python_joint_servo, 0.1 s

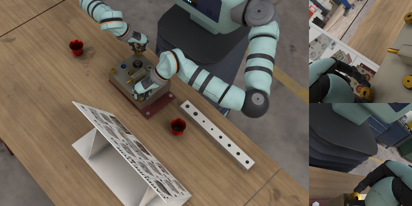R joints 54 42 -37 119 140 -116 -15, 332 -86 928, 0 0 -100, -68 73 0, 5, tips 14 26 104, 14 52 106, 5 37 53. L joints 73 49 -62 120 74 -90 88, 477 56 923, 0 0 -100, -91 42 0, 3, tips 6 -28 104, 21 -50 105, 6 -38 58. Torso joints 220. Base. Camera 1057 512 2143, -42 -29 -86, -65 76 6
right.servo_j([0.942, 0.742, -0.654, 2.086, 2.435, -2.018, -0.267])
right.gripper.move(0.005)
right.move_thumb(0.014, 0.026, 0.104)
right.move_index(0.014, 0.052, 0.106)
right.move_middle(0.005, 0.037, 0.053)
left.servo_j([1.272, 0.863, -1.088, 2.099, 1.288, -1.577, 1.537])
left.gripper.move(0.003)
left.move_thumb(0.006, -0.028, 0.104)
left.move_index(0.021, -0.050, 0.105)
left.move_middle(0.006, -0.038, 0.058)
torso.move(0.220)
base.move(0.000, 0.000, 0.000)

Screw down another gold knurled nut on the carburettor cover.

right.servo_j([0.944, 0.738, -0.656, 2.083, 2.432, -2.019, -0.267])
right.gripper.move(0.000)
right.move_thumb(0.012, 0.036, 0.101)
right.move_index(0.015, 0.043, 0.103)
right.move_middle(0.005, 0.037, 0.052)
left.servo_j([1.271, 0.864, -1.088, 2.097, 1.287, -1.575, 1.534])
left.gripper.move(0.000)
left.move_thumb(0.003, -0.031, 0.104)
left.move_index(0.024, -0.048, 0.105)
left.move_middle(0.006, -0.038, 0.057)
